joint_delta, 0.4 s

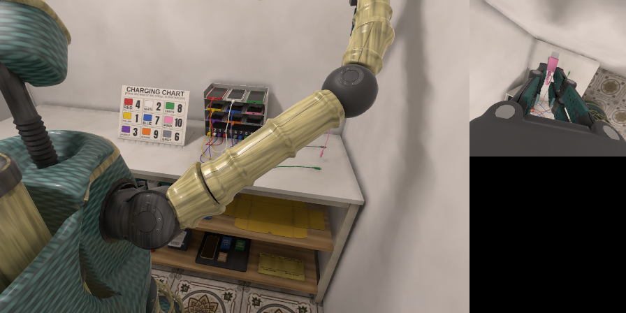R joints 147 54 66 51 94 110 -100, 701 -735 1301, 29 -14 -95, -96 -4 -29, 15. Torso joints 405. Base. Camera -321 -456 1392, 83 12 -54, 16 -99 3

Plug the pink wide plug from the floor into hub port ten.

R500500500500500500500491 B500500500
